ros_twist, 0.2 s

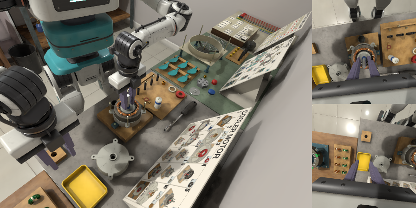R 551 -281 170, 0 0 -100, -20 98 0, 40. L 445 -7 110, 0 0 -100, -19 98 0, 27. Base. Camera 815 -254 654, -43 48 -76, 62 77 13

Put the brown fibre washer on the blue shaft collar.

right_twist: {linear: {x: 0.000, y: 0.000, z: 0.000}, angular: {x: 0.00, y: 0.00, z: 0.00}}
right_gripper: {position: 0.040}
left_twist: {linear: {x: 0.000, y: -0.001, z: 0.124}, angular: {x: 0.00, y: 0.00, z: 0.00}}
left_gripper: {position: 0.027}
cmd_vel: {linear: {x: 0.000, y: 0.000}, angular: {z: 0.00}}
